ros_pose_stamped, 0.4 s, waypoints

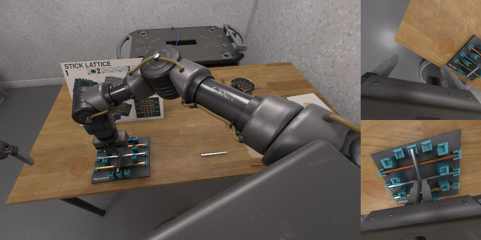R 506 57 51, 0 0 -100, -33 -94 0, 8. L 521 361 175, 0 0 -100, 0 -100 0, 110. Base. Head -26 52. Camera 118 -33 664, 55 -27 -79, -44 -90 0
right_pose: {position: {x: 0.5055, y: 0.0566, z: 0.0509}, orientation: {x: 0.986, y: -0.168, z: -0.001, w: 0.001}}
right_gripper: {position: 0.0080}
left_pose: {position: {x: 0.5205, y: 0.3607, z: 0.1749}, orientation: {x: 1.000, y: 0.000, z: 0.000, w: 0.000}}
left_gripper: {position: 0.1100}
base: {forward: 0.0000, left: 0.0000, turn_left: 0.000}
head: {pan: -0.454, tilt: 0.908}

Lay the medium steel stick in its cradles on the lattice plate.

right_pose: {position: {x: 0.5060, y: 0.0559, z: 0.0409}, orientation: {x: 0.986, y: -0.168, z: -0.001, w: 0.001}}
right_gripper: {position: 0.0001}
left_pose: {position: {x: 0.5205, y: 0.3606, z: 0.1749}, orientation: {x: 1.000, y: 0.000, z: 0.000, w: 0.000}}
